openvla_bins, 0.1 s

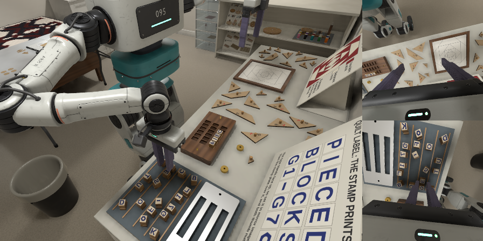R -49 137 642, 4 74 68, -83 -35 43, 24. L 299 -359 896, 4 74 67, 63 -54 56, 128. Base. Camera 1387, -4 -74 -67

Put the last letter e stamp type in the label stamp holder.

129 131 131 128 128 128 48 128 128 128 128 128 128 255 128 128 128
